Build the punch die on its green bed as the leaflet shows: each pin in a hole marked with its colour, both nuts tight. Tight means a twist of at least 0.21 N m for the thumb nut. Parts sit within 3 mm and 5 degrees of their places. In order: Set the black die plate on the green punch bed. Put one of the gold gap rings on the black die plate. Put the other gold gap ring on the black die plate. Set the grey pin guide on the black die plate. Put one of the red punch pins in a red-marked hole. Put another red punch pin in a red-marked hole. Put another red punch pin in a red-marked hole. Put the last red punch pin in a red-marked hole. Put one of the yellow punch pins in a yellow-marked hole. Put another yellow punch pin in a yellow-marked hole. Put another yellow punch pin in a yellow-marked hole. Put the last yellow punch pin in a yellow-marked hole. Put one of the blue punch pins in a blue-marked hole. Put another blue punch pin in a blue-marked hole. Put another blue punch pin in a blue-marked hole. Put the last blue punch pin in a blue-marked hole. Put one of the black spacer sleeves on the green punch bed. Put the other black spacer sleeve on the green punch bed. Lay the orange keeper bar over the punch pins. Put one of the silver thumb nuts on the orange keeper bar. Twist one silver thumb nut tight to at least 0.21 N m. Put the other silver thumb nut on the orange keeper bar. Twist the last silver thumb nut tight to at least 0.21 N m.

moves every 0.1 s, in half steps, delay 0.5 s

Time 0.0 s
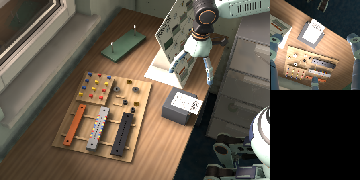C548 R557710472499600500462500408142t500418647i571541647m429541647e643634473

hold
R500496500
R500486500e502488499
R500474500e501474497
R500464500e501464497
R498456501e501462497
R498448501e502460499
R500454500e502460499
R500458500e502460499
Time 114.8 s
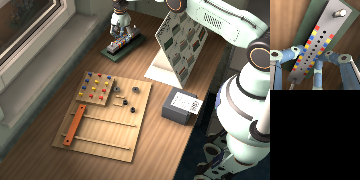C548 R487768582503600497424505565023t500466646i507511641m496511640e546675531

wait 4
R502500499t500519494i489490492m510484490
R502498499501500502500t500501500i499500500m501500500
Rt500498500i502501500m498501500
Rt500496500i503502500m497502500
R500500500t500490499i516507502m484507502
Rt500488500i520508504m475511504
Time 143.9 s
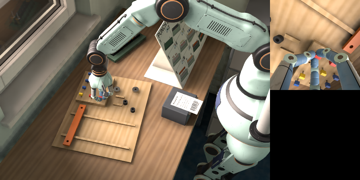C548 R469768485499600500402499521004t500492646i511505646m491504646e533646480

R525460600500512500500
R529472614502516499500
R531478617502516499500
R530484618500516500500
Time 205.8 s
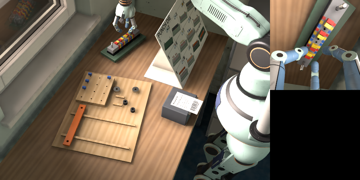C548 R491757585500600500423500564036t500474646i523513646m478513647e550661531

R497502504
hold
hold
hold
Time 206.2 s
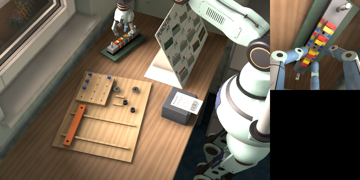C548 R490763584500600500423500563036t500474646i523513646m478513647e549666532

R498500501
hold
hold
hold
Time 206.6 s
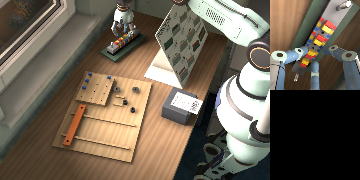C548 R489764585500600500423500563036t500474646i523513646m478513647e548667532

R499500498t500500501
R498500496
hold
hold
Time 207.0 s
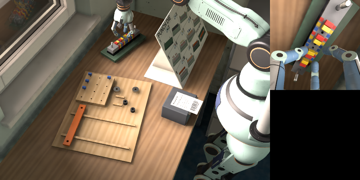C548 R489764585500600500423500563036t500474646i523513646m478513647e548667532

R502500499t500500499
R503498496
R504488495
R505476497
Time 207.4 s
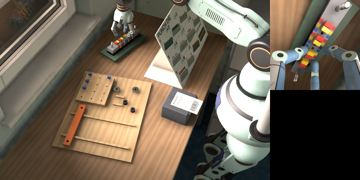C548 R489764585500600500423500563036t500474647i523513646m478513647e548667532

R509468504
R512466509
R508478507
hold
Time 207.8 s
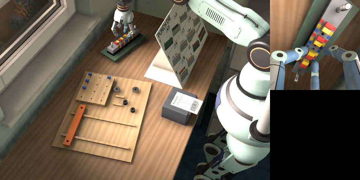C548 R489764584500600500423500563036t500474646i523513646m478513647e548666531

hold
hold
R494512497
R488524495
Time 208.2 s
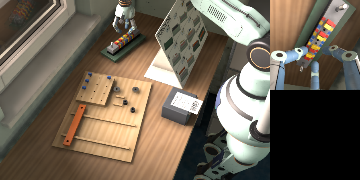C548 R491757585500600500423500563036t500474646i523513646m478513647e550661531

R491530496
R497526499
R502520499
R500514500
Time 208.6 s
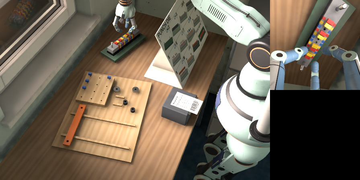C548 R491757585500600500423500564036t500474646i523513646m478513647e550660531

R496506502
R497502504
hold
hold
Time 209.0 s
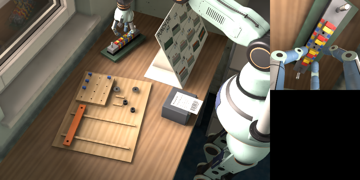C548 R490763584500600500423500563036t500474646i523513646m478513647e549665531

hold
R498500501
hold
hold
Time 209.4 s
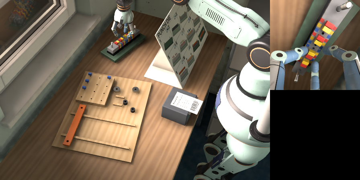C548 R489764585500600500423500563036t500474646i523513646m478513647e548667532

hold
R498500501
R498500501503500501500
hold
R500498500500500500500
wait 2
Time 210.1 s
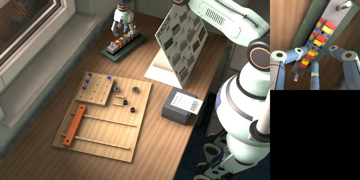C548 R489764585500600500423500563036t500474646i523513646m478513647e548667532

hold
R498500501
hold
hold
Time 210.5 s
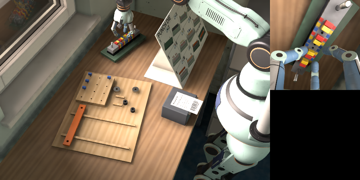C548 R489764585500600501423499563036t500473646i523513646m478513647e548667532

Rt500501500
hold
hold
Rt500502500
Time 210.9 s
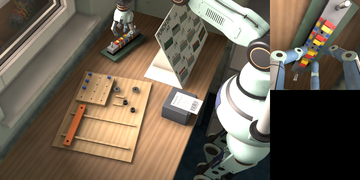C548 R489764585500600500423500563037t500473646i523513646m478513647e548667532

hold
R498502501
hold
Rt500502500
hold
R500500500
hold
R497500499
Rt500502499
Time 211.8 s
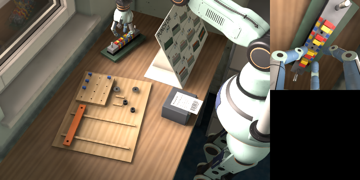C548 R489764585500600500423500563036t500473647i523513646m478513647e548668532

hold
hold
Rt500503499
R501500497
R502498495
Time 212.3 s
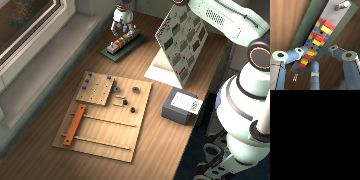C548 R489764585500600500423500563036t500473647i523513646m478513647e548667532

R504488495
R505476497
R510468501t500499500
R514468506
R511478508t500498500
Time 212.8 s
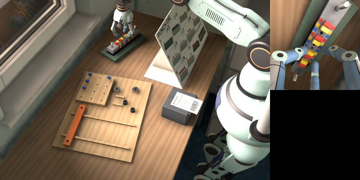C548 R489764585500600500423500563036t500474647i523513646m478513647e548667531

hold
R500500500
hold
R499502498
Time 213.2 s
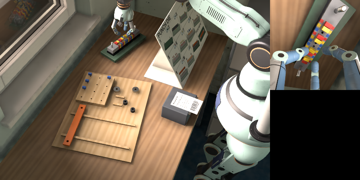C548 R490760584500600501423499563035t500476646i523513646m478513647e549662531

R491512496
R485524492
R489528492
R496526497
